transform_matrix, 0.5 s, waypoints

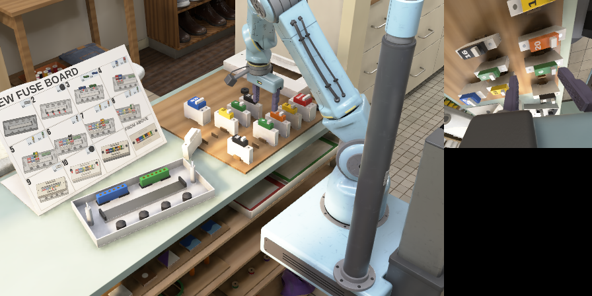R 456 -90 118, 0 0 -100, -100 5 0, 60. Base. Camera -423 960 948, 56 -58 -59, -72 -69 -1
matrix: -0.050 -0.999 0.002 0.456 -0.999 0.050 0.002 -0.090 -0.002 -0.002 -1.000 0.118; gripper: 0.060
base: 0.000 0.000 0.000

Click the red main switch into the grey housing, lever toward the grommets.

matrix: 0.017 -1.000 0.004 0.434 -1.000 -0.017 -0.002 -0.242 0.002 -0.004 -1.000 0.117
